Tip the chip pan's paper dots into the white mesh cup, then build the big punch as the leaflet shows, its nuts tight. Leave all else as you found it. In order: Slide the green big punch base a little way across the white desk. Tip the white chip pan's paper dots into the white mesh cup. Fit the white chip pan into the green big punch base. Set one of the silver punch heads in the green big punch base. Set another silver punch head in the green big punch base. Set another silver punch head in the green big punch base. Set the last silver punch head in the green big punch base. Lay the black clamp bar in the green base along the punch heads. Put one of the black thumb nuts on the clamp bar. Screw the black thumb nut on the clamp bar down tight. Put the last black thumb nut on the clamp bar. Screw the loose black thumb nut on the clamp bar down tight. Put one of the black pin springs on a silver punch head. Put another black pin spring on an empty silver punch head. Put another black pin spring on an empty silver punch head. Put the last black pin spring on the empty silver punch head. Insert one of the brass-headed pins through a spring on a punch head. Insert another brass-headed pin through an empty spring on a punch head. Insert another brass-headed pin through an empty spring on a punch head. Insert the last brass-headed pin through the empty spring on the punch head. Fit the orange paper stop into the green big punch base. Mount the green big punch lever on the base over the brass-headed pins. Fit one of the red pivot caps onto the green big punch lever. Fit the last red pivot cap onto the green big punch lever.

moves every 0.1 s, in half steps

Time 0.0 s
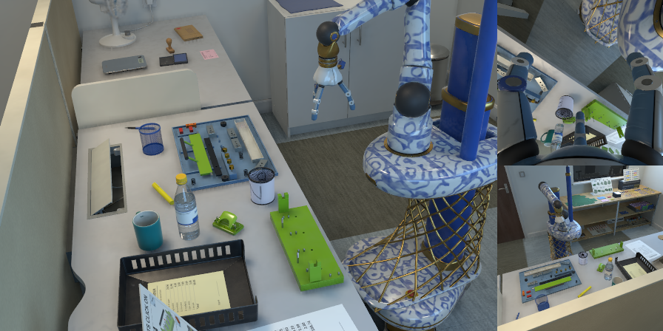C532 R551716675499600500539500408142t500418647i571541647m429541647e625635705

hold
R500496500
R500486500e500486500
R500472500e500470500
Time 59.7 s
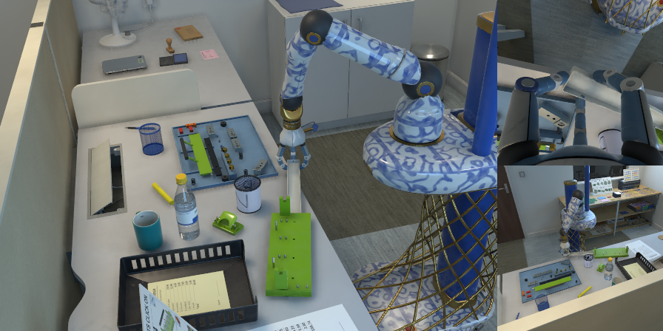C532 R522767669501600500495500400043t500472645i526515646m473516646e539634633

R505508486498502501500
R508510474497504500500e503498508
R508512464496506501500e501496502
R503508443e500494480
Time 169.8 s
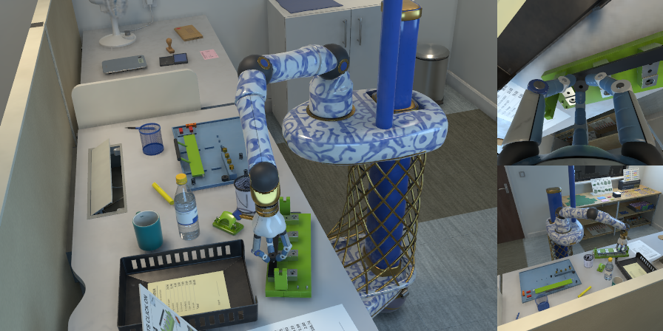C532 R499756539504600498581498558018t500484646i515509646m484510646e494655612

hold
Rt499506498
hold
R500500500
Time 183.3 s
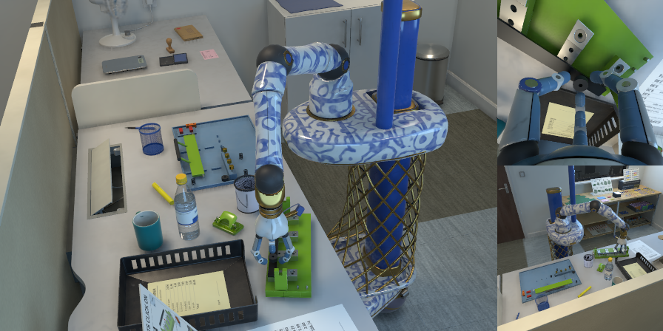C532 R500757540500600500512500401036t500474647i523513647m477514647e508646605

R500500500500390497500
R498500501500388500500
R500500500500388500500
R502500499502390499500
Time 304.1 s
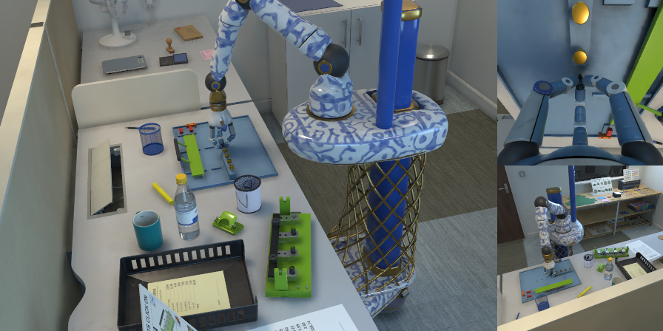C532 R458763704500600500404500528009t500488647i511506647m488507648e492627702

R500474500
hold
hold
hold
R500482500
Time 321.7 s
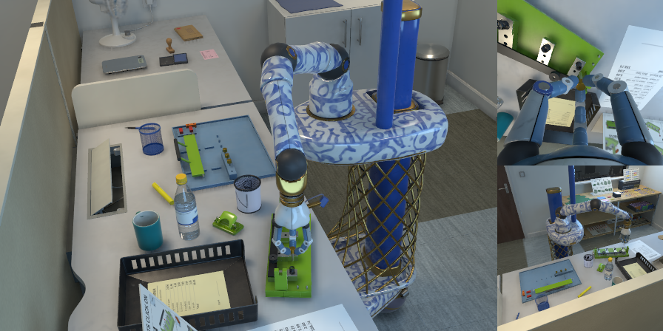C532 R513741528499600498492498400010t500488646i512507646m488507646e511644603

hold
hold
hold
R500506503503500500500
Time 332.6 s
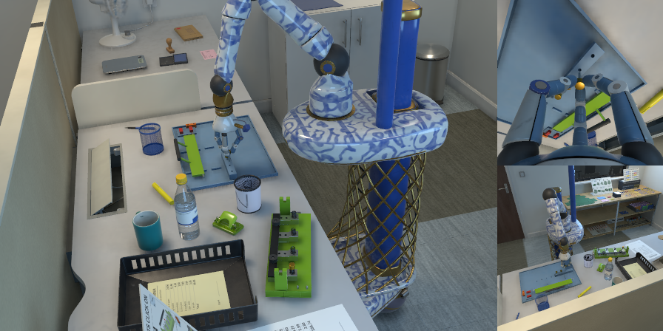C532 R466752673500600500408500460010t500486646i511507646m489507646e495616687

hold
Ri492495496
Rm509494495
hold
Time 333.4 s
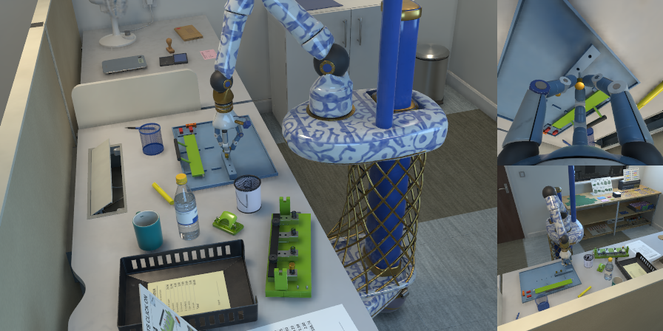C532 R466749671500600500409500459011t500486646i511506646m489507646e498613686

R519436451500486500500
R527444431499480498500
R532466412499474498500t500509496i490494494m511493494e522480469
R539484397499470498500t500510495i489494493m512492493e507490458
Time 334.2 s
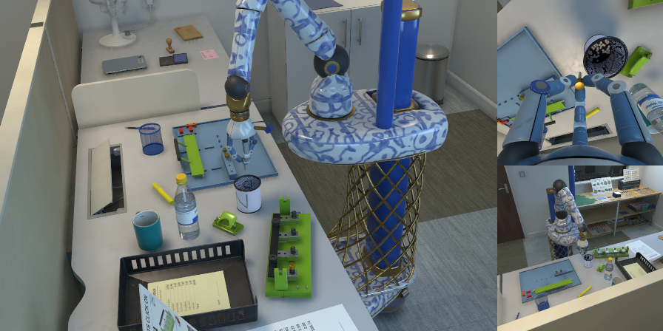C532 R481737633500600501430501428010t500486646i511506646m489506647e505605668

R544500387500466500500e488512439
R543500389500468500500t500508496
R542500388497468500500i492496496
R542500388497468500500i491495495
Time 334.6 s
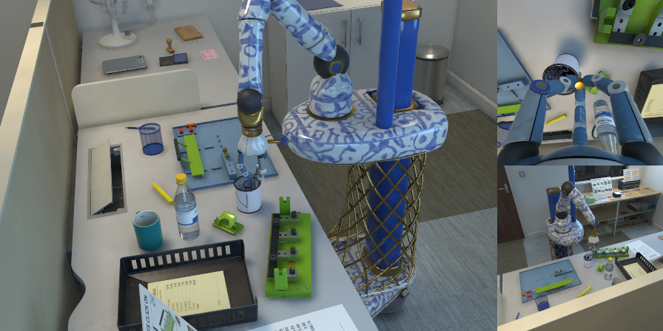C532 R491737606500600501452501412010t500486646i511506646m489507647e503609655

R543500389499466498500m509493494
R544500387499466498500i492495496m508493495
R542500388497468500500
R543498389498468501500m509493494e494538435
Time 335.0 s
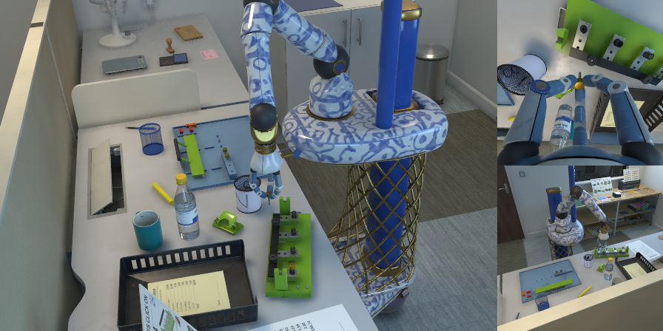C532 R501737582501600501475501403011t500486646i511506646m489506647e501615640

R545498388498468501500m509494495
R542502391499468498500
R541504393499470498500i491495495m509493495
R537508404498472501500t500509496i490494495m510492494
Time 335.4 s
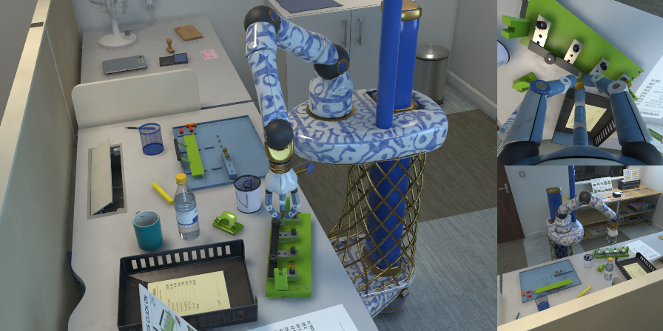C532 R510738559501600502498502400011t500486646i511506646m489506647e501626625

R533514419498476501500t500510495i489493494m512491493
R522516445498484501500t500511495i488493493m513491492
R512514466497490500500
R504508485
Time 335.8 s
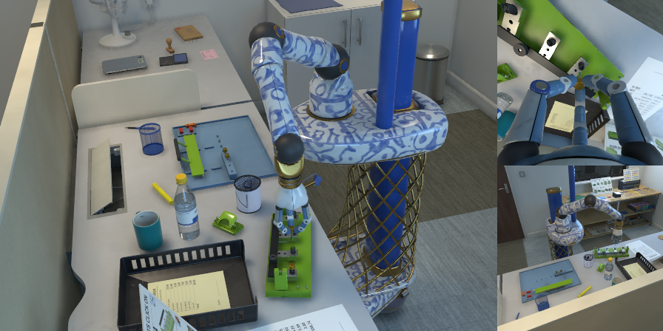C532 R514741548501600502509501400010t500486646i511506646m489506646e503634615

Rt500507496i493496496m509494495
R500500500498500501500
hold
hold
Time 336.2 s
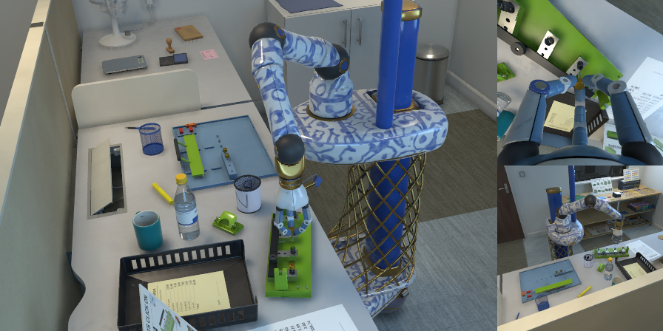C532 R514741548501600501509501400011t500486646i511506646m489506647e504634615

hold
R501502502
R501506502
hold
hold
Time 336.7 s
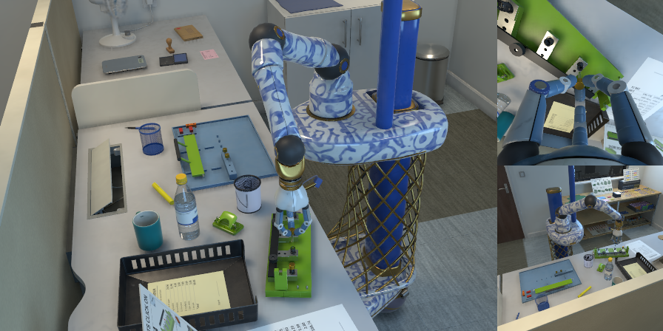C532 R514742548501600501509501400011t500486646i511506646m489506647e504634615

hold
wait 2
R501512502497500500500
R501524502
R500530503
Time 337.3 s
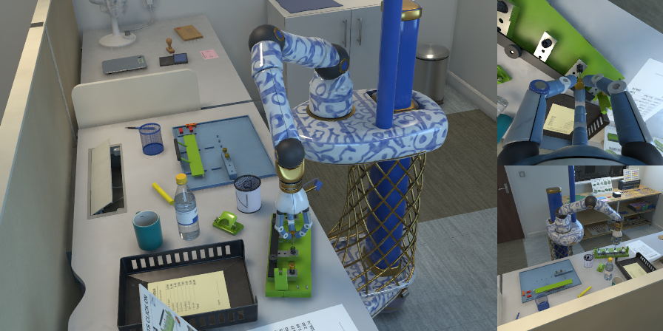C532 R514745548501600500509499400011t500486646i511506646m489506647e503635614

R500530500e492522493
R500532500
R500532500
R500526500
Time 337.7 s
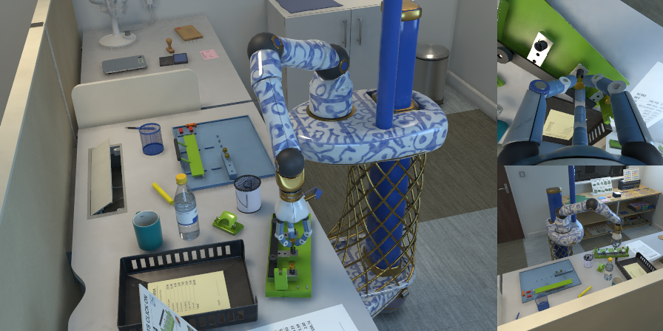C532 R514752548501600500509500400011t500486646i511506646m489506647e502640612

R500516500
R498506501
hold
hold
R500500500
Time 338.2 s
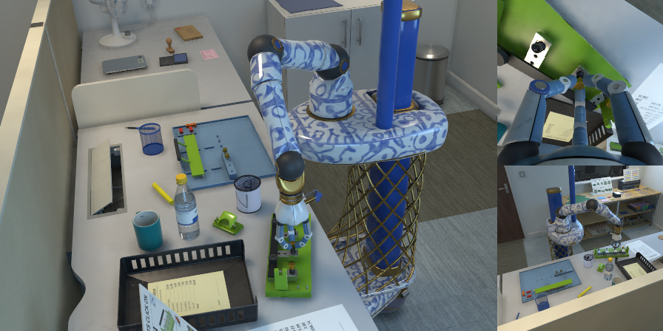C532 R514754548501600500509499400011t500486646i511506646m489506647e502641612

hold
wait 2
R500506500
R500510500t500506498i494496497m506495497
R500508500t500502499i498499499m502498499
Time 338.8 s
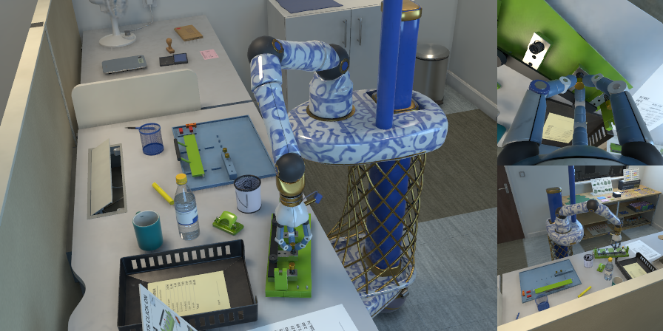C532 R514755548501600500509500400011t500485646i511506646m488506647e502642611

Rt500499500i501500500m499500500
Rt500499500i501501500m499501500
Rt500498500i502501500m499501500
Rt500498500i502501500m498501500
Rt500494500i505503500m494504500
Rt500495500i505503500
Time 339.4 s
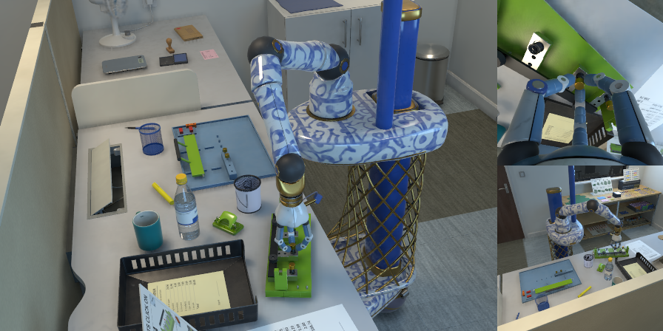C532 R514756548501600500509499400019t500481646i515508646m485508647e502642611

Rt500497500
hold
hold
R500494500i501501500
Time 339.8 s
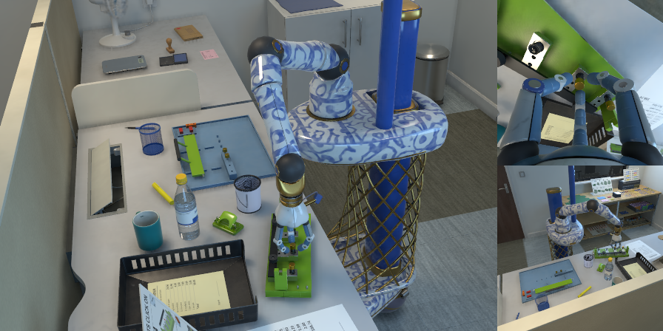C532 R514755548501600500509499400027t500478646i519510646m481511647e502642611

R500486500
R500476500
R498470501
R500478503
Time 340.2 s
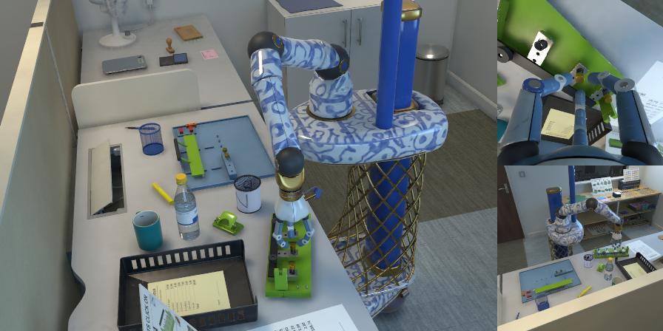C532 R514751548501600499509499400028t500478646i519511646m481511647e502639612

R501492502
hold
hold
R495488514500504500500t500501500i499499500m501499499
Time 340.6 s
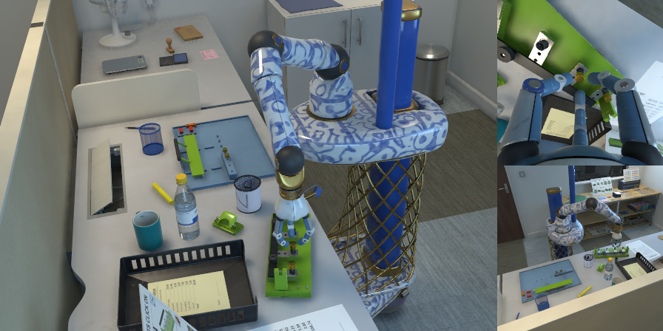C532 R514750548501600500509499400028t500478646i519511646m481511647e502639613

R488474531500508500500t500503499i497498499m505497498
R478464558500516500500t500502500i499499500m502498499
R470464584500522500500t500501500i499499500m502499500
R461476603502528499500t500504499i494497498m506497498e484442573
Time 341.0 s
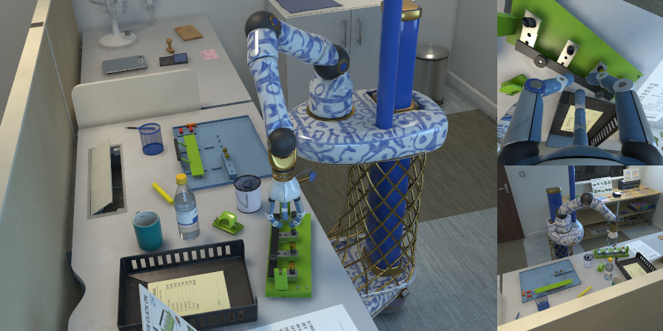C532 R509743562500600499496499400022t500480646i518510646m484509646e501628622

R456492613502530499500t500499500i500501500m500501500e484450573
R454498620502532499500t500504499i496498498m504498498e490454574
R456500619502532499500t500499501i501501502m497501502e496458572
R456500619502532499500t500502499i497498499m503498499e499462570
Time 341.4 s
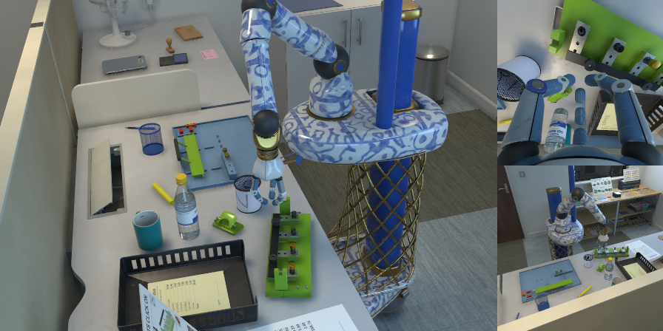C532 R499743587501600498473499404018t500482646i515509646m486508646e499618638

R456500619503532500500t500505498i493495497m507495497e502466568
R456500619503532500500t500499501i501501501m498501501
R456500619502532499500i504502502
R456498616502532499500
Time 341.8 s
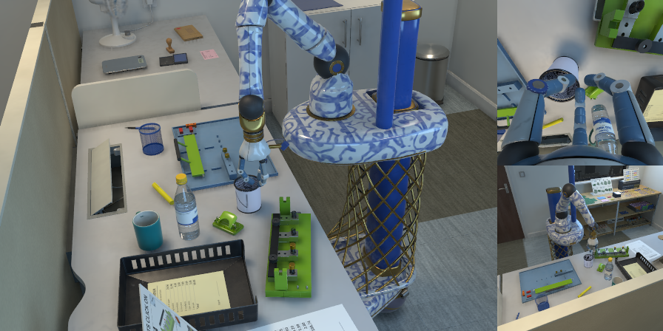C532 R490743613501600499451499413018t500482646i515509646m486508646e500611653

R456500616503532500500
R458500615503532500500
R457500618502530499500
R457500618500530500500
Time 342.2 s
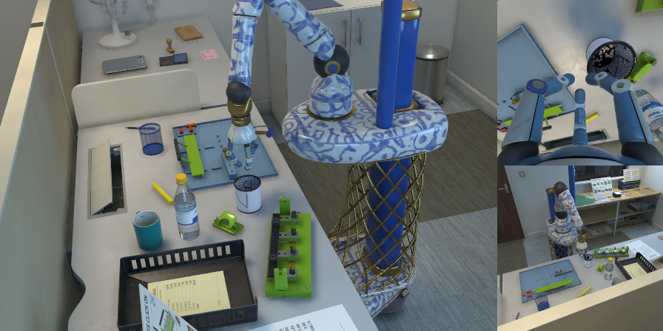C532 R480743638501600499432500426020t500482647i516509646m484509647e501608668

R456500616501532502500e505500575
R454498617503532500500e505504575
R456500616503532500500
R458504612503530500500
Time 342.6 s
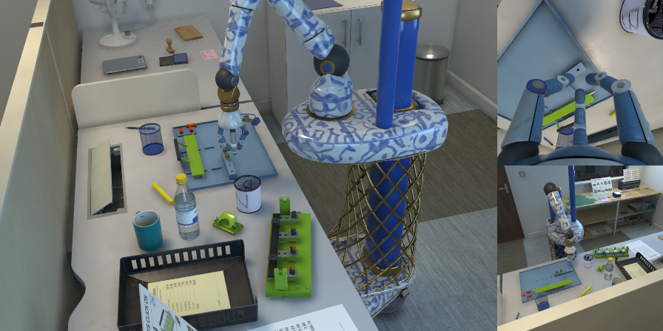C532 R471743663500600500417500445020t500482647i516509646m484509647e503608684

R461512605500528500500
R466528586500524500500
R475542568503518500500
R482540543503512500500
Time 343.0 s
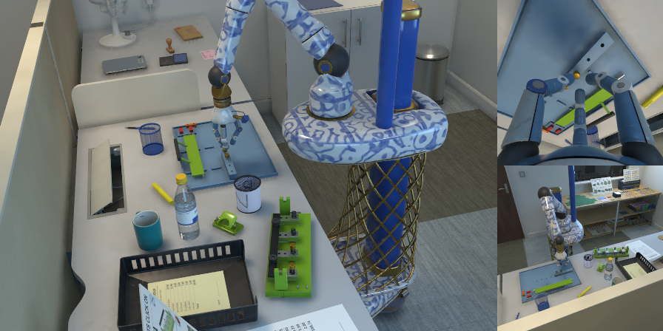C532 R464750680501600500409501458021t500482647i516509646m484509647e500614694

R490528524501506502500
R495514511
hold
hold
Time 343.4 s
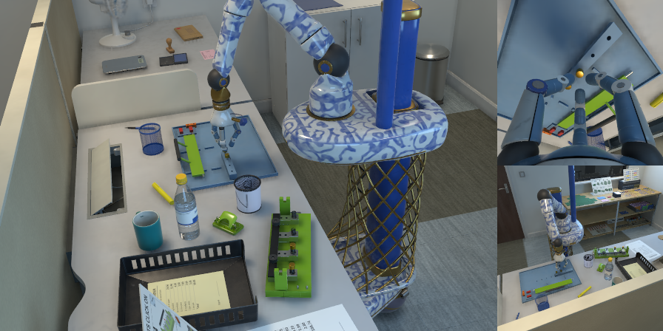C532 R463752683500600500408500460021t500482647i516509646m484509647e498617696

hold
hold
R500510500
R500522500
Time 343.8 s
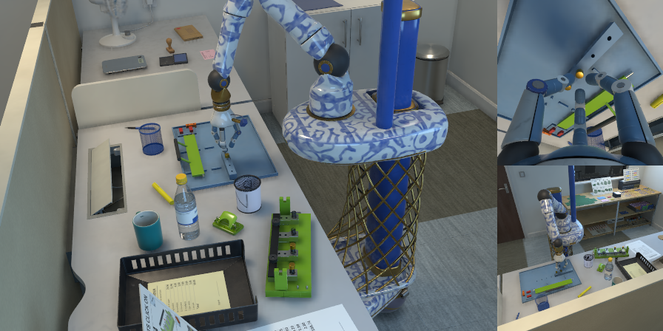C532 R463754683500600500408500460021t500482647i516509646m484509647e497617695

R499534498500502500500
R499540498
R500534500
R500522500
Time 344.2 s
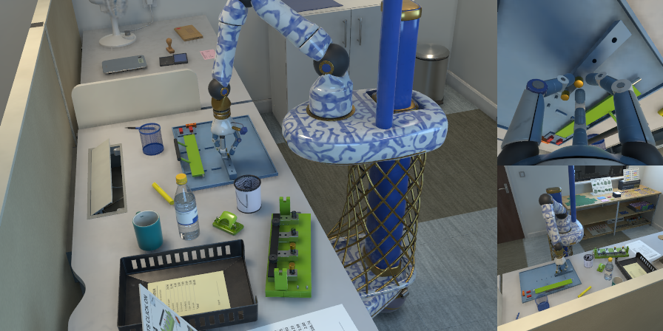C532 R463761682500600500408500461021t500482647i516509646m484509647e492623694

hold
R500502500
hold
hold
Rt500503500i498499500m503499500
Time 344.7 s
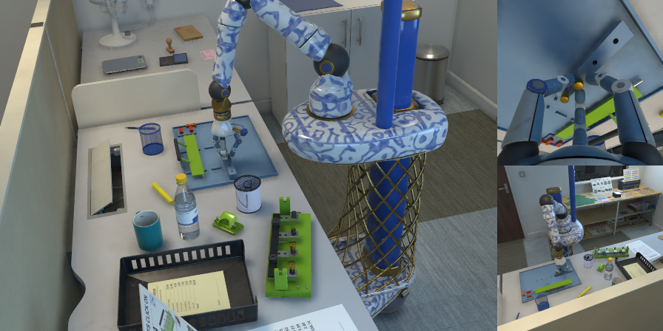C532 R463762682500600500408500461020t500482647i516509646m484509647e491623693

Rt500505500i496498500m504498500
Rt500505500m505497500
Rt500505500i496498500m505497500
Rt500500499i496498500m500500499
Rt500502499i499499500m502498499
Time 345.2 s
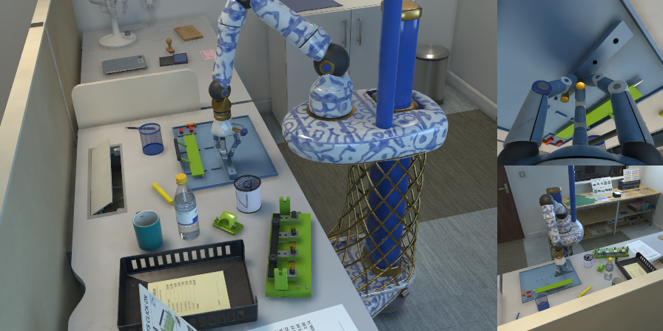C532 R463762682500600500408500461013t500486647i513507647m487508648e491623693

Rt500506497i494497497m508495496
Rt500510496i491495494m512493494
hold
hold
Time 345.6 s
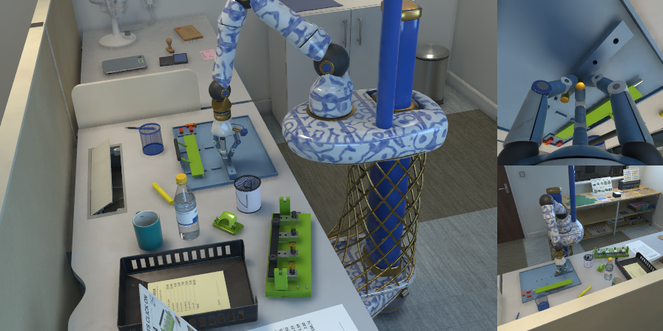C532 R463762682500600500408500461011t500487647i512507646m488507647e491623693

R500494500m511493494
R500486500
R500470500
R500458500
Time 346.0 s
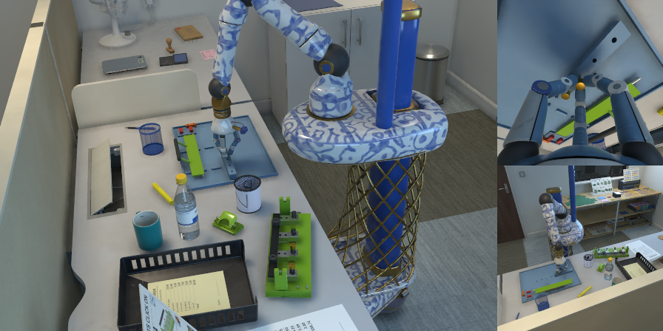C532 R463759682500600500408500461011t500487647i512507646m488507647e493621694

R500458500e531474515
R502468499e524482512
R500482500e513490508
Re504498502
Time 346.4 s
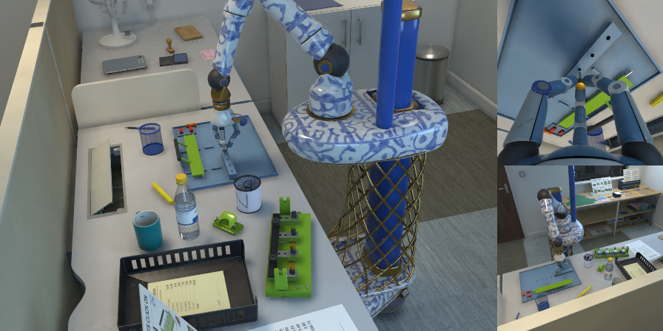C532 R463752682500600500408500461011t500487647i512507646m488507647e498617695

hold
hold
hold
R504484492500498500500
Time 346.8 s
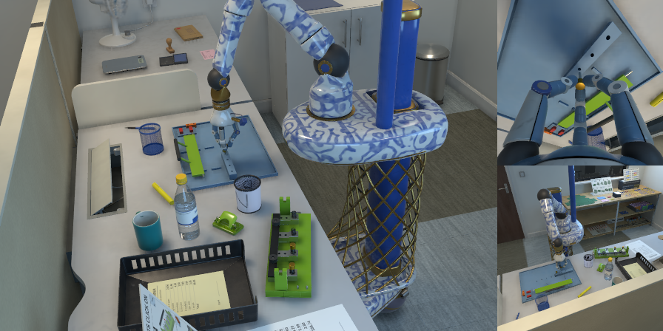C532 R463752682500600500408500461011t500487647i512507646m488507647e498617696

R509464481500494500500
R515442467500488500500
R525432450500482500500
R533444426500474500500t500509495i489494494m513491492
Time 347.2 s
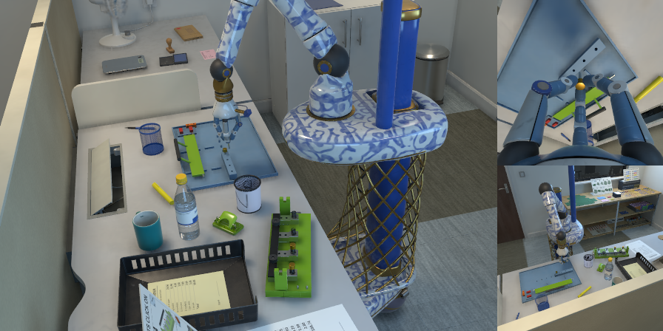C532 R467740674499600500413499451011t500487647i512507646m488507647e506609692

R542468408499470498500t500510495i488493493m514491491
R547486394499466498500t500511495m515490491e504484455
R550496392499462498500e496492451
R552500388499462498500i487493493e492496444
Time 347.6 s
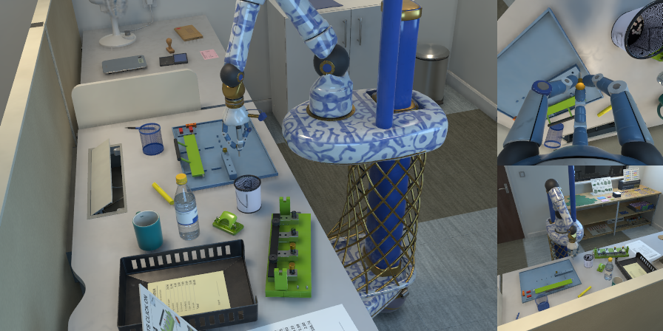C532 R477737651500600500428500430010t500487647i512507646m488507647e508604681

R551500386499462498500e491500440
R550500389499462498500e491502440
R552500388499462498500e488506439
R552500388499462498500e488510439
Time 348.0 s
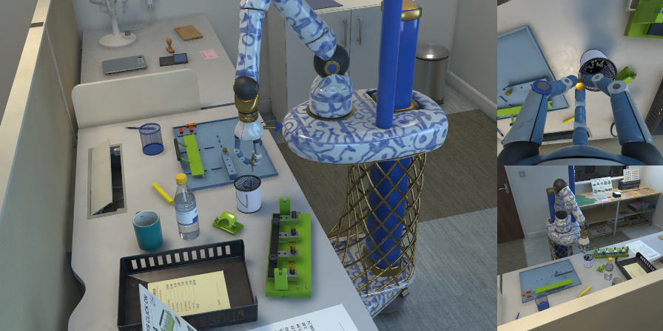C532 R488737627500600501450501413010t500487647i511506646m488507647e506605667

R550500389497462500500e488514439
R552500388497462500500t500509495i490495494m512492493e487520438
R552500391500464500500t500508496i491495495m511493494e486522436
R549500387500462500500
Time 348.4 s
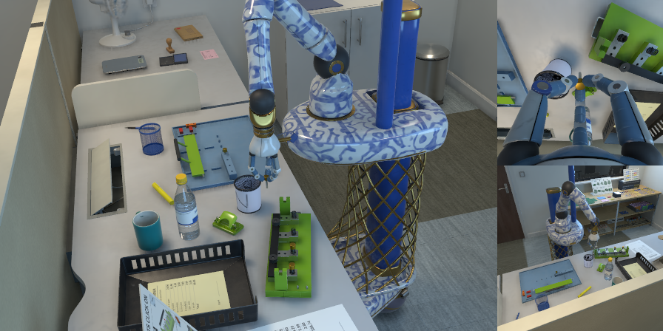C532 R500737603500600501477501403010t500487646i512506646m488507647e504608654

R551500386497462500500i491496496
R550500389497462500500
R548502393499464498500
R546510400499466498500
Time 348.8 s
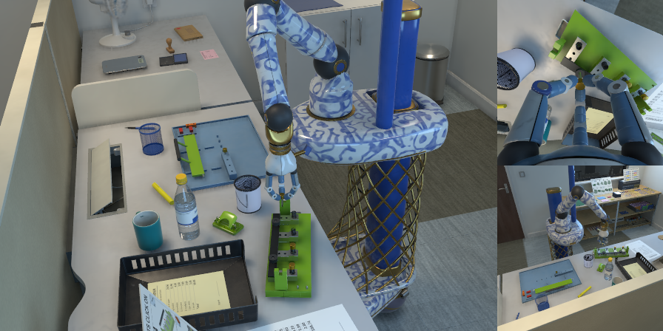C532 R510737579501600501504501400010t500487646i512507646m488507647e501616638

R539516415498472501500i490495495
R526516441498480501500
R517512465497488500500t500509496i489494494m513492493e496524474
R507506485497494500500t500508496i490495495m511492493e494514492
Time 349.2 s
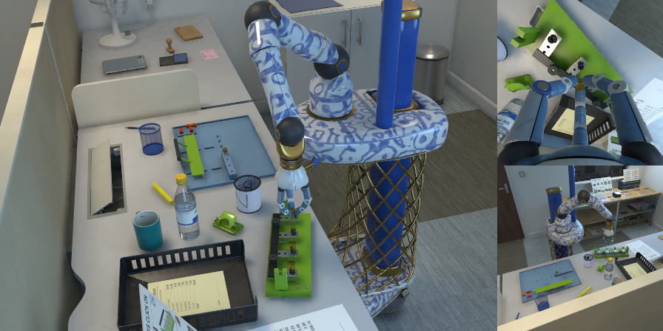C532 R516741568501600500517500401010t500487647i512506646m488507647e501623627

R500502497i491496496m511493494
hold
hold
hold
hold
